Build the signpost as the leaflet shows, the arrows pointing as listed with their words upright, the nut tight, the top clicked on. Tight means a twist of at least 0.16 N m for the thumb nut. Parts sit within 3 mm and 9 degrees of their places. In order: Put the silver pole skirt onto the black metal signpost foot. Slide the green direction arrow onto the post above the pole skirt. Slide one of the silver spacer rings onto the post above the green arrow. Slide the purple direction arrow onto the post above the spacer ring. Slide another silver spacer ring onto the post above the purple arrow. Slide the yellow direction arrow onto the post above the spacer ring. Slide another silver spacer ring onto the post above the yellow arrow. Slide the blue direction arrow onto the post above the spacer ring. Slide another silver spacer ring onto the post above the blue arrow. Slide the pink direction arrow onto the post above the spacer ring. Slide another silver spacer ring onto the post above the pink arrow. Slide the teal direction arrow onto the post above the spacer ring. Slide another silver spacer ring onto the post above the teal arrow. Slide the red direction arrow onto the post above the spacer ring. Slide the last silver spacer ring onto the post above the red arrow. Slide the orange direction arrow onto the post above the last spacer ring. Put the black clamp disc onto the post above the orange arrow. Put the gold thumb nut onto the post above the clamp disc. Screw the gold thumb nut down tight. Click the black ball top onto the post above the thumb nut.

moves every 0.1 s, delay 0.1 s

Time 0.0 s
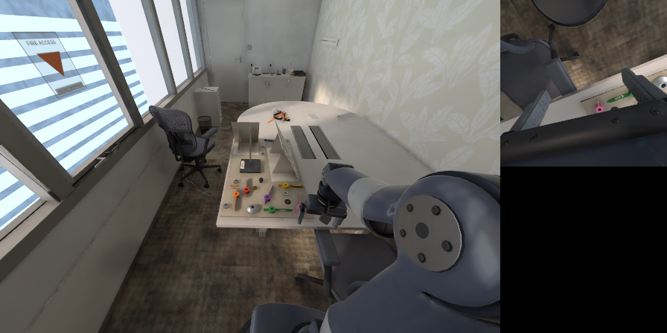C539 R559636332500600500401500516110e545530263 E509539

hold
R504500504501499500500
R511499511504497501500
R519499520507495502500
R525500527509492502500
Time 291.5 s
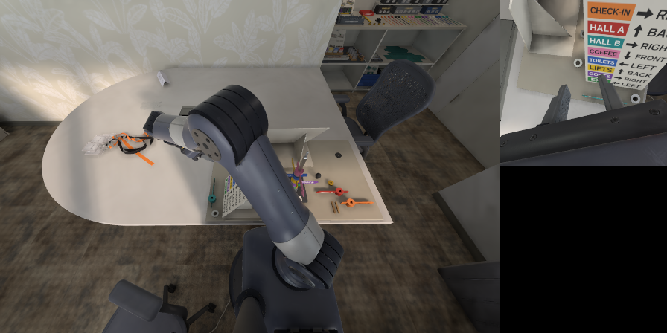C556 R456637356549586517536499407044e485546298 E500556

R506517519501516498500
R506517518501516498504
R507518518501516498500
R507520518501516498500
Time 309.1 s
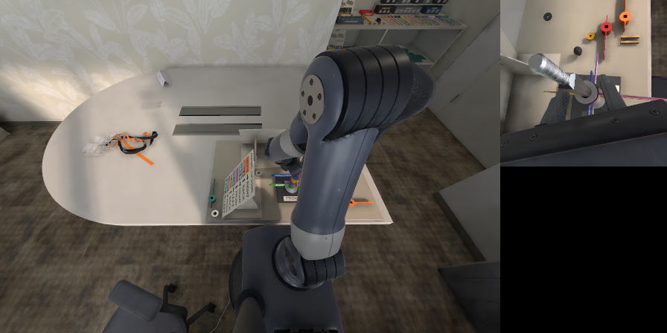C556 R550650347560578521533500405047e524530295 E500556

hold
hold
R498495499
R494488498
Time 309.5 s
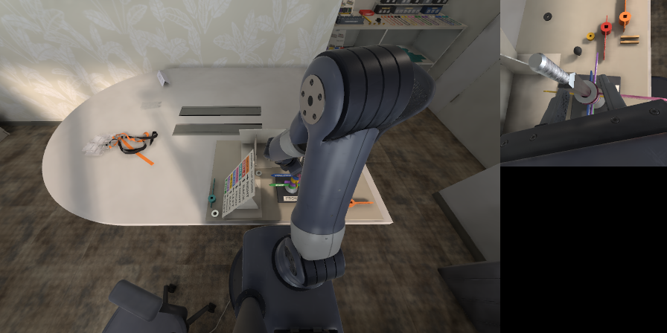C556 R549649346560578521532500405047e524529294 E500556

R491479496501500499500
R491471495
R491462496501500499500
R491456496
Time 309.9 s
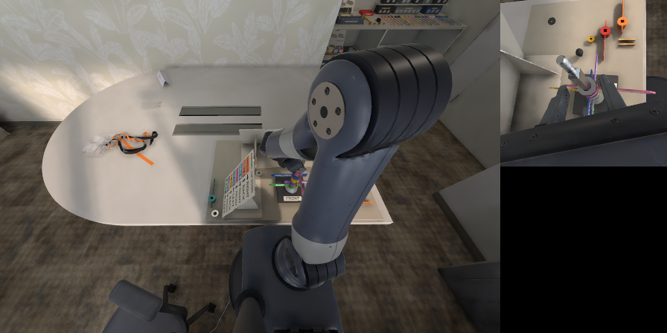C556 R545636345561576522533501405047e525525282 E500556

R489455495
R484456495500498500500
R475464495499493500500
R466473494499489501500
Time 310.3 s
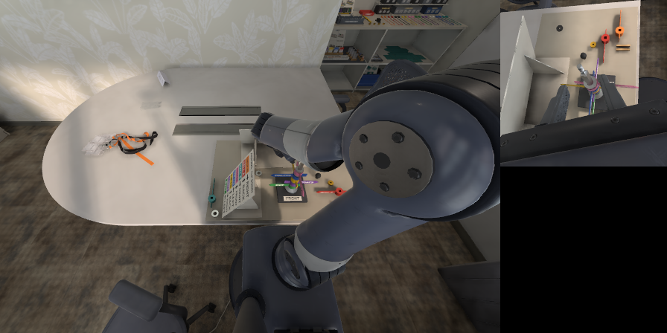C556 R537618343560577524537501407047e529523266 E500556

R458484493499487501500
R454494493499485500503
R453501493500484500500
R453504492500483500492
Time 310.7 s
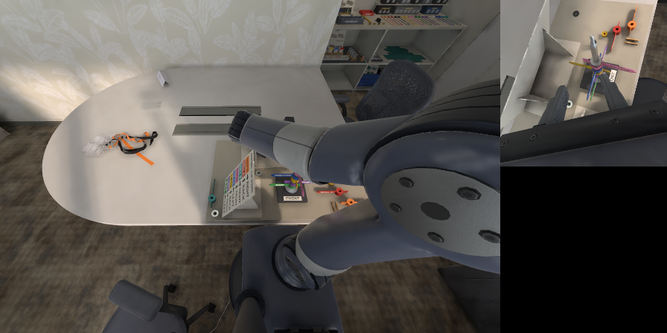C556 R518614340553577536556500417050e530522262 E500556

R454505492500483500500
R453505493500483500492
R453506493500483500500
R453507492500483501500
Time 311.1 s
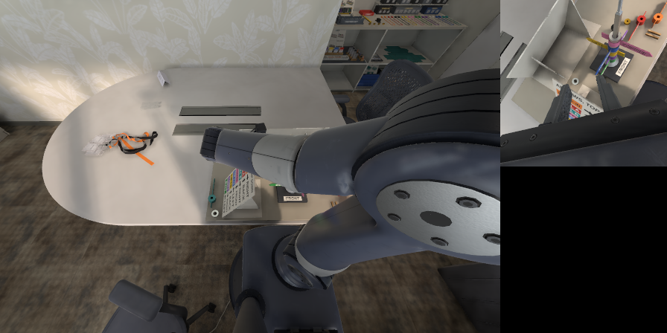C556 R497616336543576549575500434040e526523264 E500556

R451506492500483501500
R451507492500483500495
R452511492500483500500
R455517491501484500500
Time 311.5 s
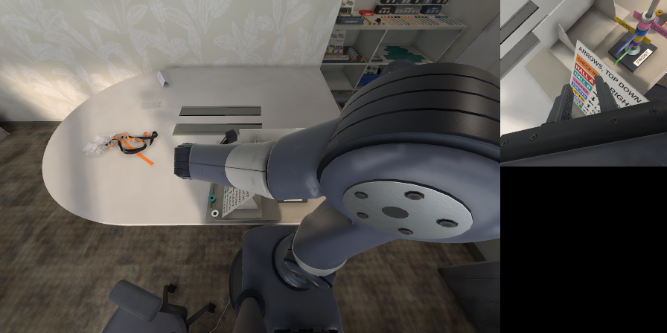C556 R476619333529576558589500455035e519524267 E500556

R460524490502486500500
R466531490503487500495
R473537490503489500500
R479541490503490501497
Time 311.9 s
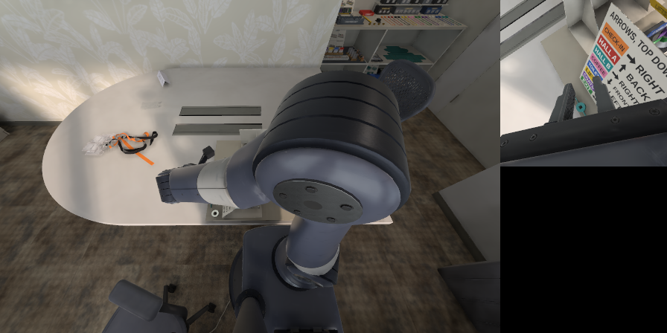C556 R461631329518573565596500473030e505527270 E500556

R482543490502491501500
R484543490500491501500
R485544490499491500500
R486544490498491500495
